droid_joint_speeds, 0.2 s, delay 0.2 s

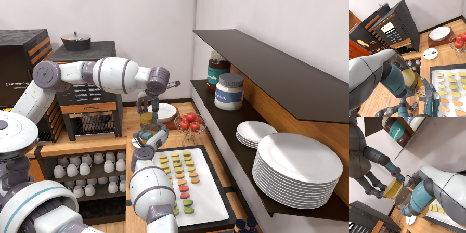R joints 6 100 24 141 28 -31 163, 599 -208 471, 48 86 -17, 87 -49 0, 74, tips 19 11 153, 29 105 155, 5 106 154. L joints 159 -11 -114 66 123 -114 133, 609 -198 538, -1 -1 -100, -28 -96 1, 62, tips 22 -19 153, 30 -100 155, 6 -102 154. Torso joints 511. Camera -111 -856 1110, 70 50 -51, 58 -81 1

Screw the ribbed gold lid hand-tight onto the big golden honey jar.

[0.30, -0.05, -0.30, -0.16, 0.60, 0.50, -0.68, 0.50, 0.005, -0.001, 0.000, 0.000, 0.000, 0.000, 0.000, 0.000, 0.000, -0.18, 0.49, 0.51, 0.73, -0.75, 0.65, -1.26, 0.60, 0.000, 0.000, 0.000, 0.000, 0.000, 0.000, 0.000, 0.000, 0.000, -0.005]
